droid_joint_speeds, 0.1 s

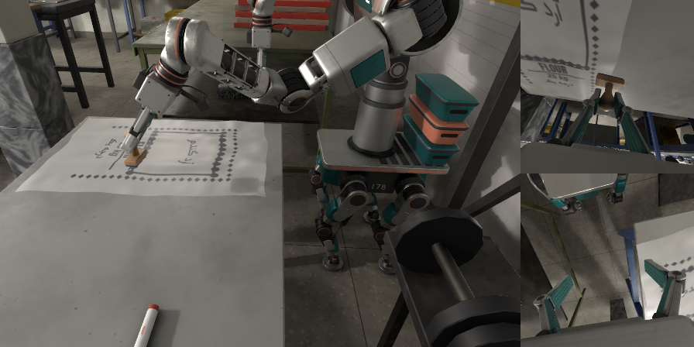R joints 120 1 -109 94 -97 85 -118, 492 51 121, 0 0 -100, 0 100 0, 144. L joints 67 6 38 79 130 119 99, 761 563 143, 57 3 -82, 0 100 4, 29. Torso joints 187. Camera 446 1189 505, 3 -82 -57, -100 -5 2

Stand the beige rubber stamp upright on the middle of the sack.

[0.01, 0.00, 0.00, 0.00, 0.00, 0.00, 0.00, 0.00, -0.11, -0.17, -0.31, 0.18, 0.00, 0.41, -0.39, 0.83, -0.002]
